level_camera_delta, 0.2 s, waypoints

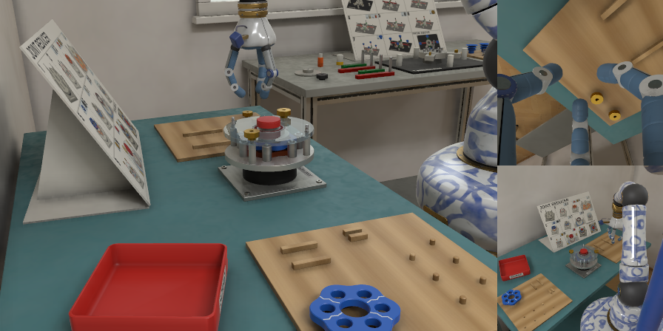R 6 247 1091, 0 100 0, -63 0 78, 40, tips 0 -28 147, 24 14 147, -24 14 146. Base. Camera 361, -1 36 93, 100 3 0

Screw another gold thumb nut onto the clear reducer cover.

R502525554501468501499t500500500i500500500m500500500
